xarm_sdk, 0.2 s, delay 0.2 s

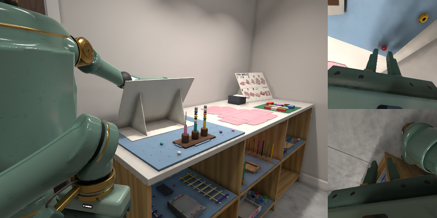R 417 -168 813, 0 0 -100, -100 -8 0, 26. L 311 845 838, 15 40 -91, -94 35 0, 22. Base. Camera 607 -412 1142, -26 94 -23, 96 27 0
right.set_servo_cartesian([416.7, -168.1, 813.3, 179.8, -0.1, -85.6])
right.set_gripper_position(198)
left.set_servo_cartesian([311.1, 844.8, 838.1, -179.9, 25.0, -110.3])
left.set_gripper_position(172)
base.move(0.0, 0.0, 0.0)

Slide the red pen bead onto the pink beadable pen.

right.set_servo_cartesian([416.8, -168.1, 813.1, 179.8, -0.1, -85.6])
left.set_servo_cartesian([309.4, 844.4, 825.4, -180.0, 24.9, -110.3])
base.move(-0.1, 0.1, 0.0)
